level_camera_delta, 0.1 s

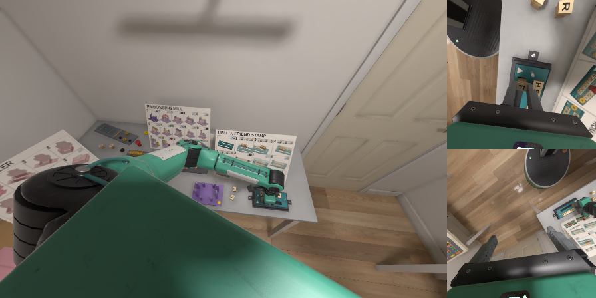R 528 329 36, 0 100 0, -88 0 48, 110. L 208 766 275, 0 100 0, 12 0 99, 23. Base. Head 29 52. Camera 823, 0 78 62, 100 0 0

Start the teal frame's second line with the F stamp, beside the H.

R500500500500500500500 L501503499500500500477 B500500500
